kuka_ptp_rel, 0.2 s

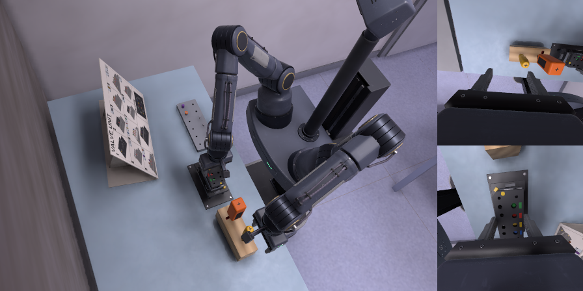R joints -17 47 19 103 -41 51 -25, 405 8 118, 0 1 -100, 100 -2 0, 58. L joints -37 13 -53 99 -9 69 -12, 407 329 284, 0 -1 -100, 0 -100 1, 76. Torso joints 596. Base. Camera 773 490 1349, -30 -40 -86, -90 42 12

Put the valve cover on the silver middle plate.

R: PTP_REL {A1 -0.06, A2 0.27, A3 -0.19, A4 0.13, A5 -0.21, A6 -0.40, A7 0.21}
R: GRIP(43.6)
